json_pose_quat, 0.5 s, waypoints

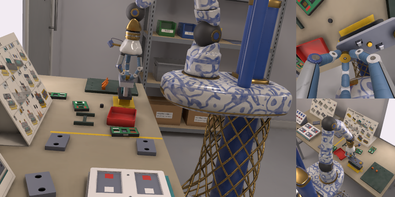R 363 -17 126, 2 -2 -100, -87 -49 -1, 20, tips 0 -19 146, 16 8 147, -15 8 146. Base. Camera 570 1261 426, -22 -93 -29, -97 20 12
{"arm": {"position": [0.363, -0.017, 0.126], "rotation": [0.002, 0.864, -0.503, 0.012], "gripper": 0.020, "thumb": [0.000, -0.019, 0.146], "index": [0.016, 0.008, 0.147], "middle": [-0.015, 0.008, 0.146]}, "base": [0.000, 0.000, 0.000]}

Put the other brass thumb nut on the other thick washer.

{"arm": {"position": [0.365, -0.018, 0.126], "rotation": [-0.001, 0.958, -0.288, 0.001], "gripper": 0.026, "thumb": [0.000, -0.022, 0.147], "index": [0.018, 0.009, 0.147], "middle": [-0.017, 0.010, 0.146]}}
